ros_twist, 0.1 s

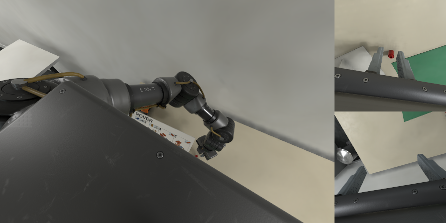R 357 -479 549, 0 0 -100, 0 100 0, 110. L 337 -45 53, -7 5 -100, -54 -84 0, 29. Base. Head 32 62. Camera 104 33 831, 40 25 -88, 53 -85 0

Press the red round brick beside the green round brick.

right_twist: {linear: {x: 0.000, y: 0.000, z: 0.000}, angular: {x: 0.00, y: 0.00, z: 0.00}}
right_gripper: {position: 0.110}
left_twist: {linear: {x: -0.041, y: 0.004, z: -0.024}, angular: {x: 0.00, y: 0.00, z: 0.00}}
left_gripper: {position: 0.029}
cmd_vel: {linear: {x: 0.000, y: 0.000}, angular: {z: 0.00}}
head: {pan: 0.00, tilt: 0.00}
